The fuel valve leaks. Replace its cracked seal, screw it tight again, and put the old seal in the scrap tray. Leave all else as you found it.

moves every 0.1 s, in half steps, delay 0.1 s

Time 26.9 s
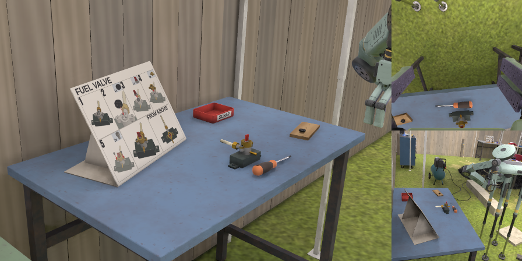C520 R620593527500600500425500434120e636574605

hold
R487508505503498503500
R469520513507496508500
R458528519508494510500
R454530521508494512500
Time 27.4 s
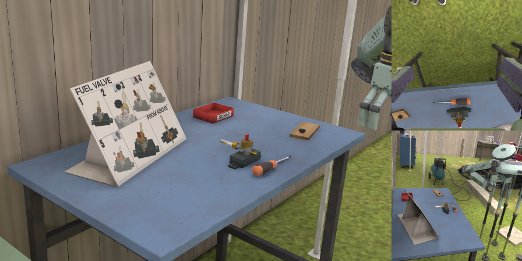C520 R616595529496600503426499433120e635575605

R454530519510494511500
R454528519510494511500e505500507
R455528518508492512500e519486512
R456526520509492514500e519488510
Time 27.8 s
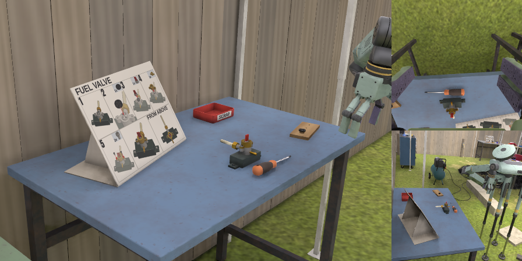C520 R606602533488599510430499429120e635577607

R454528519511494513500e506500506
R454528519508494512500
R455528518508494512500
R456528520508494512500
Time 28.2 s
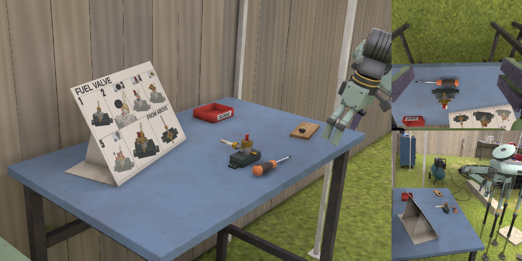C520 R596608537479596516434498425120e636577608

R456528520508494512500
R454528521511494513500
R454528519511492513500
R455528518508492512500
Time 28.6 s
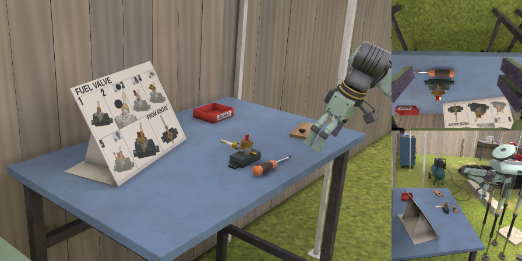C520 R586614542470593522437498422120e636579610

R455526518508494512500
R455526518508494512500
R455528518510492511500
R455528518510492511500
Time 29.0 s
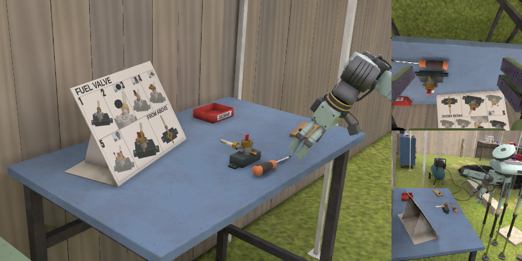C520 R576621546461588527442499419120e636582611

R455526518508494512500
R456526520509494514500
R469520513506494511500
R487510505
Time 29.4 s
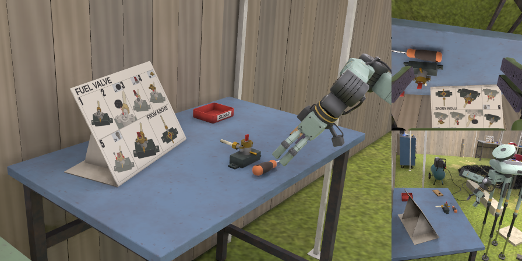C520 R566627550453582531446500416120e635584612

hold
hold
R496500508496512499496e495506498
R493500517491524499492
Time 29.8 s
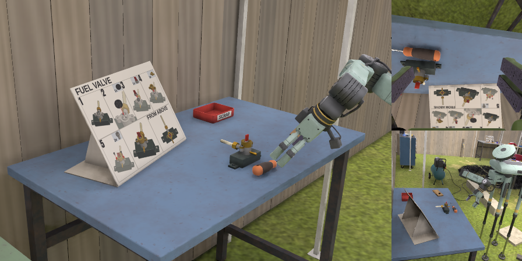C520 R566627550452582531446500416120e635584612

R492500520489528498500
R492500520489528498491
R492500520489528500500
R494500519489528500495
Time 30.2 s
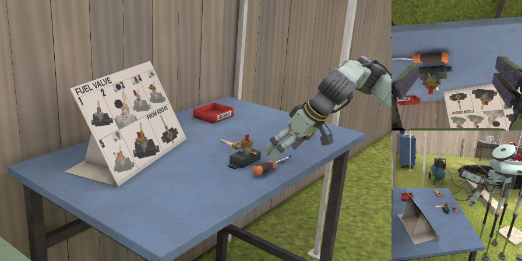C520 R564627555460585533429494430108e634586612

R494500519489528498500
R492500520489528498495
R492500518489528500500
R493500517489526500495
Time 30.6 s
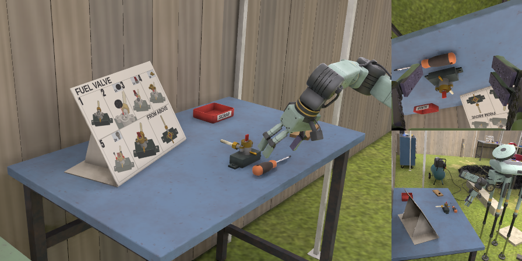C520 R562627559468589533415489448100e634586612

R494502519489526500500e494512500
R492500520489528498495
R492500518489528498500
R493500517489528500494
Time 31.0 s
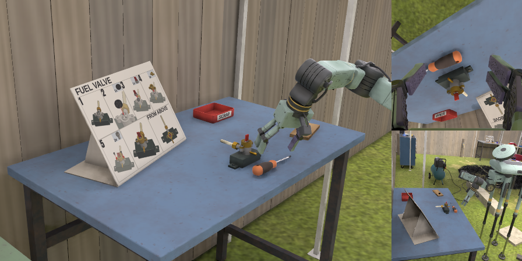C520 R561627563476592531406486468092e633588612

R494500519489526500500
R493500522489528498494
R492500520489528498500e504490499
R493502517491526499495e508480497
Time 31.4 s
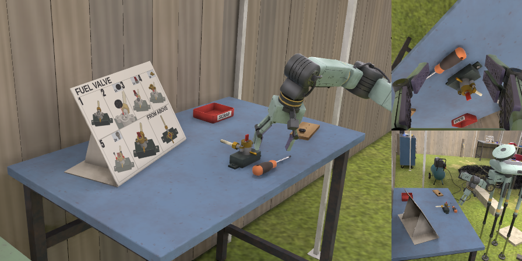C520 R559627568483595527402486489083e632590612

R494500519491528499500e506488500
R492500520489528500495
R492500518487528498500
R492500518489526498495
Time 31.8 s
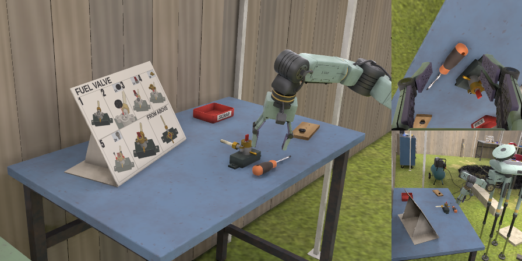C520 R558627572490597523402487512075e634587612

R492500518489526500500
R492500518489528500495
R492500520489528500500
R493500517489528500495
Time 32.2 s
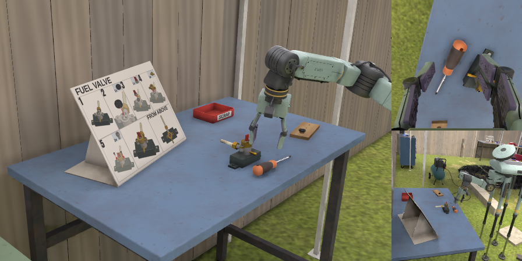C520 R556627576495599516406490533067e633589613

R492500518489528498500
R492500518489526498495
R492502520489528500500
R494500519489528500495
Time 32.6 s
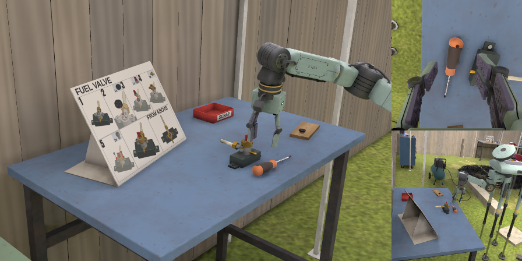C520 R554627580498600508415494553059e633590613

R493500517489528498500
R492500518491526499500
R495500510494516500500
hold
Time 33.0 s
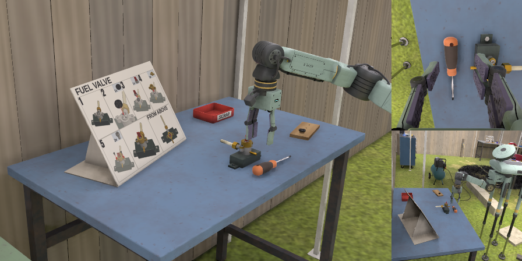C520 R553628584500600501427500569055e633592614

R500500500
hold
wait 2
R504500499 B501501500
R506500498 B503501500
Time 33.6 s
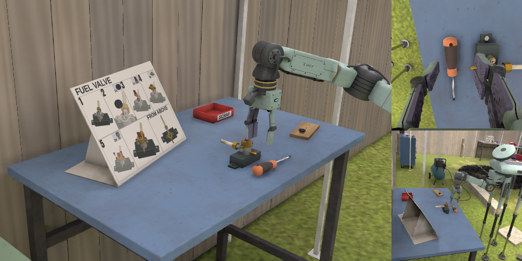C520 R553627584500600500428500569055e634592615

R507500495 B504501500
R509500495 B505502500
R511500494 B506502500
R513500493 B507502500
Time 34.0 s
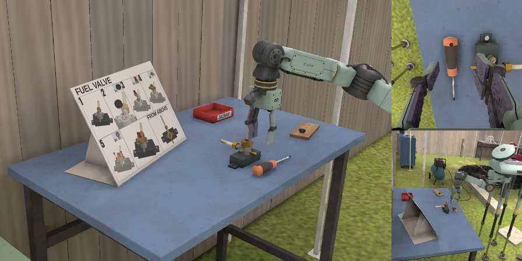C520 R553627584500600500428500569055e633592616

R514500493 B507503500
R516500492 B508504500
R517500490 B509504500
R518500491 B510504500
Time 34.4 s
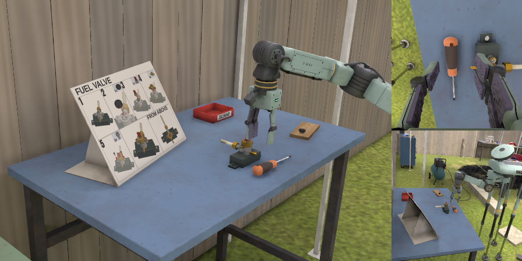C520 R553627583500600500428500569055e632592620

R520500491 B511504500
R521500488 B512504500
R523500487 B512504500
R525500487 B513505500
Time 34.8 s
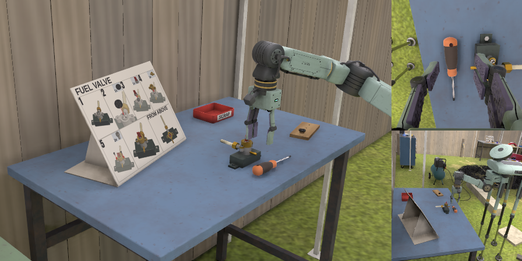C520 R553627583500600500428500569055e630592624

R527500486 B514505500
R527500486 B514506500
R528500488 B514506500
R529498485 B515506500
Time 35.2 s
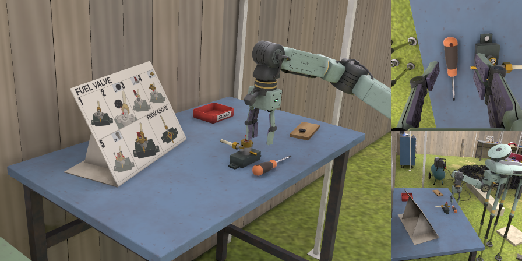C520 R553627583499600500428500569055e627591629

R529500485 B515505500
R529502485 B516506500
R531500485 B516506500
R528500484 B516506500
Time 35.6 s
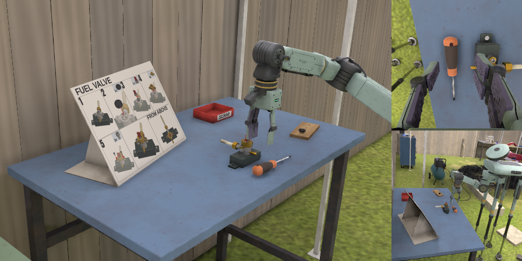C520 R553627584499600500428500569055e624591635

R528500484 B515506500
R531500485 B515506500
R531500485 B516506500
R529500485 B516506500
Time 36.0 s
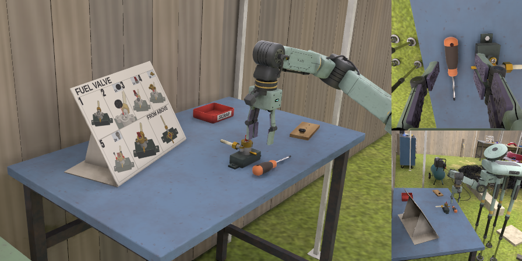C520 R553627583499600500428500569055e620590640

R529500485 B515506500
R529498485 B514506501
R527500486e504504505 B514505501
R525500487 B514505500
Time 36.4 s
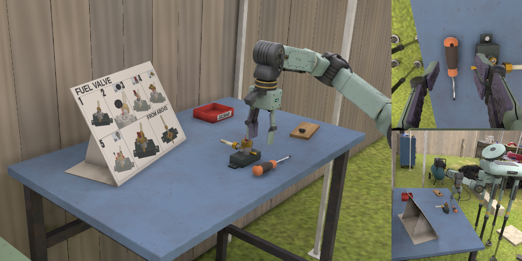C520 R553627583499600500428500569055e616589644

R527500486 B514505500
R525500487 B514505500
R523500488 B513505500
R522500490 B512505500
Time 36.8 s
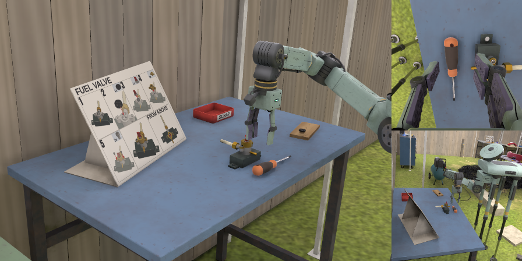C520 R553627583500600500428500569055e611590649

R521500488 B511504500
R521500488 B510504500
R518500491 B509504500
R516500492 B508503500
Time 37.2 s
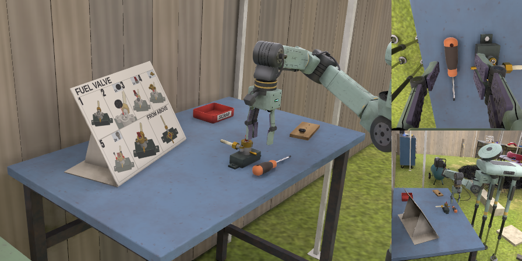C520 R553628583500600500428500569055e608589652

R514500493 B508503500
R513500493 B507502500
R511500494 B506502500
R509500495 B505502500
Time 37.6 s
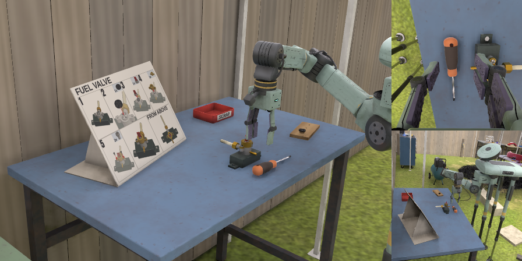C520 R553628583500600500428500569055e605588654

R508498497 B504502500
R504500499 B503501500
R504500499
hold
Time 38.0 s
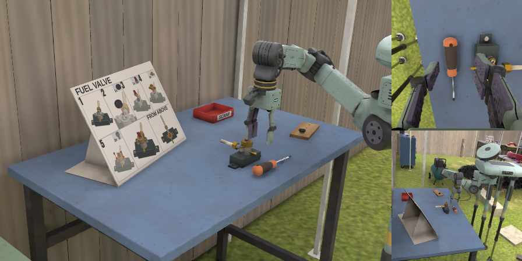C520 R553627583500600500428500569055e604588655

hold
hold
hold
E505507
E517525
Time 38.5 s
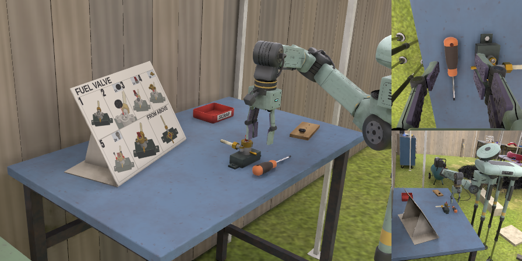C520 R553627583500600500428500569055e604588655

E529543
E531546
E521532
hold
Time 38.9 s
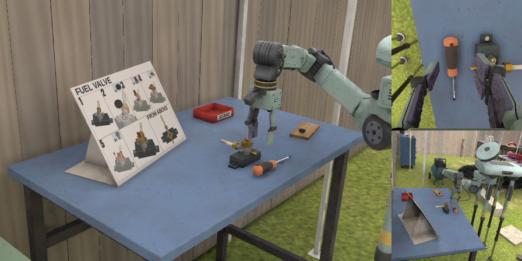C520 R553627583500600500428500569055e604588655

hold
hold
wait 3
R502506500
R506514499
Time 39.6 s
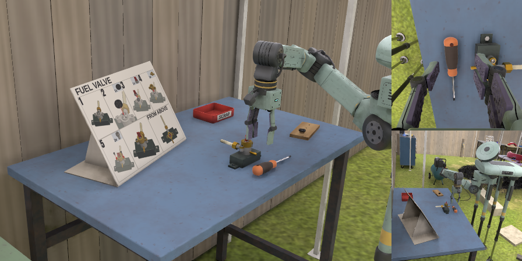C520 R553627583500600500428500569055e604588655

R508522498
R507526496500498500500
R507532496
R507536496500498500497
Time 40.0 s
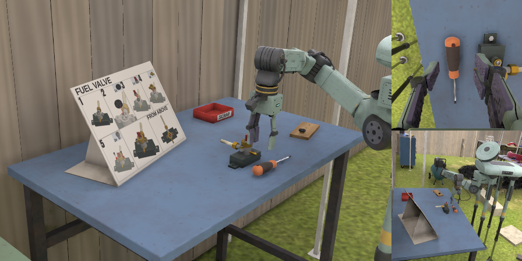C520 R554632583500600500427500569055e605590656

R505538497
R506540499500498500500
R506544499
R504544499
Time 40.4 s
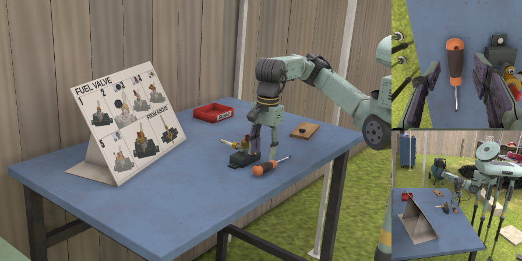C520 R556640582500600500426500568052e605594657

R502540500500498500500
R502534498
R500528498
R500522500
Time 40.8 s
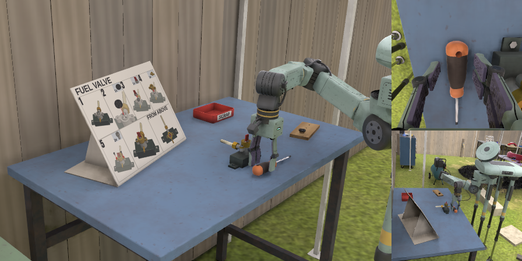C520 R556649582500600500426500567052e604598658

R500514500
hold
hold
R500498500500500500468
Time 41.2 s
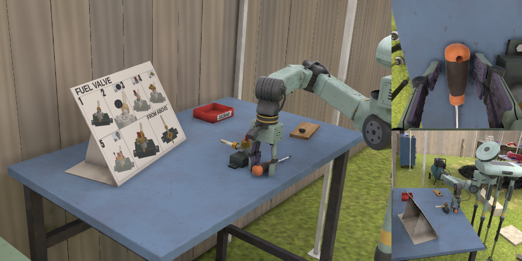C520 R556653582500600500426500567052e604599658

hold
hold
hold
hold
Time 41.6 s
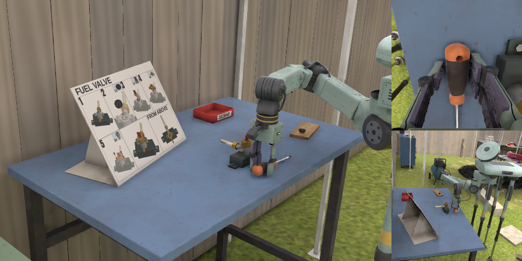C520 R556652582500600500426500567036e604599658

hold
hold
hold
hold
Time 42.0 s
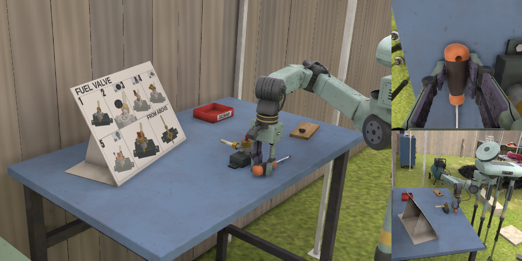C520 R556652582500600500426500567032e604599658

hold
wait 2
R500494500
R500486500
R500480500
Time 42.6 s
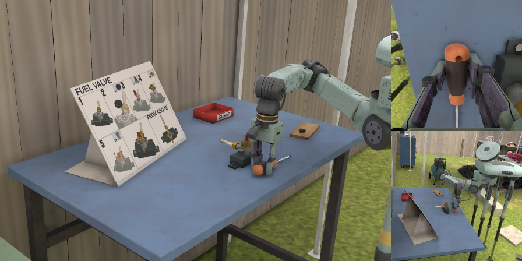C520 R556651582500600500426500567032e604599658

R500478500
R500476498
R499476496
R499474494
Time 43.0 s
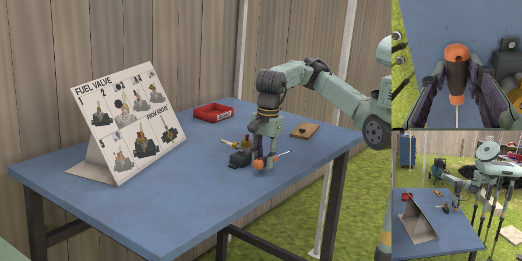C520 R556647582500600500426500567032e604597658

R497472495
R497472495
R496472493
R496472491
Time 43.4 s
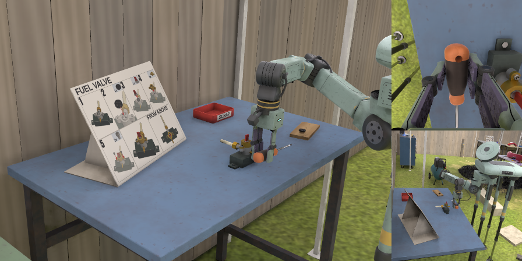C520 R556641580500600500426500567032e603593656

R496472489
R493474487
R492474483500498500500
R492476481500490500500
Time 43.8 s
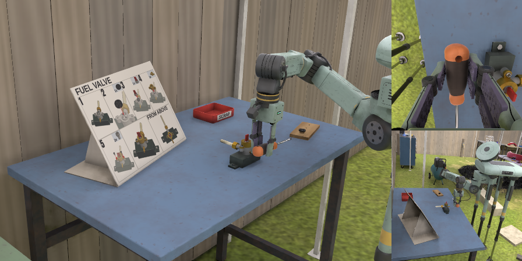C520 R554634578500600500425500567032e601590654

R491476479500480500500e476500485
R491478477500474500500
R490480473500470500500
R490482473500468500500
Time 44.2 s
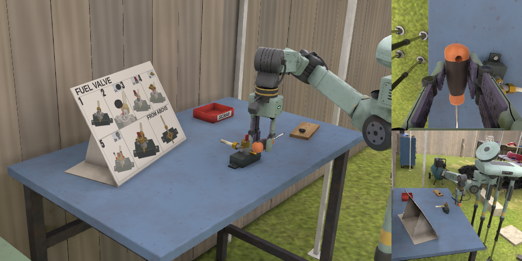C520 R552629573500600500416500554032e597589650

R490482472500466500500
R487484468500464500500
R485486466500464500500
R484488465500464500500
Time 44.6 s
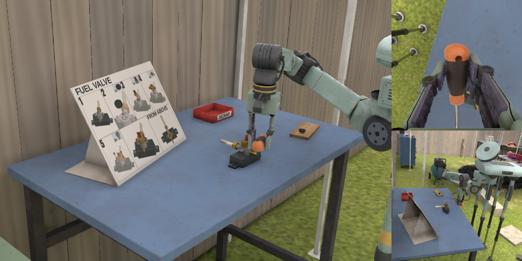C520 R550626566500600500405500530032e590589645

R484490465500464502500
R484494463500464502500
R484496463500464500500e477490468
R483498459500464500500e483476467
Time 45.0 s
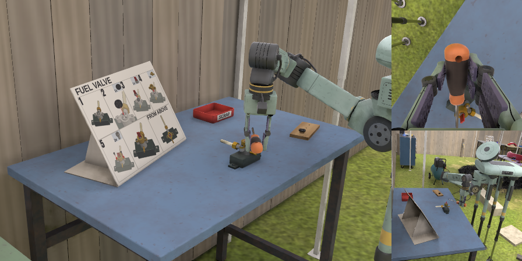C520 R546624558500600500400500502032e583590638

R483498459500464500500e478486464
R483500459500464500500
R481504457500464502500
R481506457500464502500
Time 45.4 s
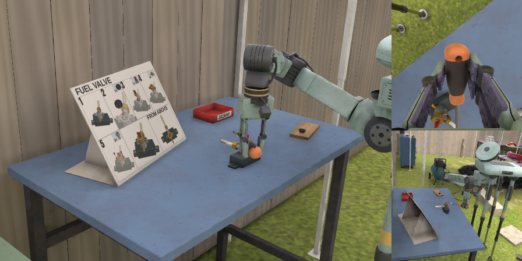C520 R542624549500600500403500474032e577587630

R483508457500464500500
R483512457500462500500
R481514461500464502500
R483514461498464500500
